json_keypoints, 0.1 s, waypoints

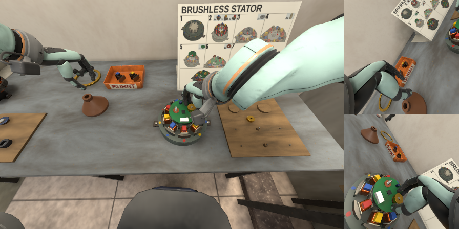R 428 -37 947, 0 -1 -100, 88 48 0, 30, tips 13 18 104, 20 60 105, 5 61 105. L 465 273 1002, 0 0 -100, -96 26 0, 16, tips 13 -19 104, 13 -59 105, 6 -36 62. Base. Head 3 41. Camera 214 6 1231, 54 4 -84, 6 -100 -2
{"right": {"points": [428.0, -36.4, 1067.3, 406.1, -49.3, 947.4, 449.9, -25.4, 947.2], "thumb": [12.6, 18.3, 104.4], "index": [20.3, 60.4, 105.2], "middle": [5.5, 61.1, 105.1]}, "left": {"points": [465.4, 272.9, 1121.8, 447.9, 277.5, 1001.8, 482.7, 268.0, 1001.8], "thumb": [13.1, -18.9, 104.3], "index": [12.9, -58.9, 105.2], "middle": [5.5, -36.2, 62.0]}, "base": [0.0, 0.0, 0.000], "head": [0.059, 0.721]}

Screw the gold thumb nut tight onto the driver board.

{"right": {"points": [429.2, -38.4, 1066.1, 413.9, -58.2, 946.1, 443.5, -18.4, 946.0], "thumb": [12.7, 18.7, 104.5], "index": [20.3, 60.8, 105.2], "middle": [5.5, 61.5, 105.5]}, "left": {"points": [465.6, 272.9, 1121.6, 448.0, 277.7, 1001.6, 482.9, 268.2, 1001.5], "thumb": [13.5, -19.1, 103.9], "index": [12.9, -58.7, 105.2], "middle": [5.5, -37.0, 61.6]}, "base": [-0.4, -0.2, 0.000], "head": [0.062, 0.736]}
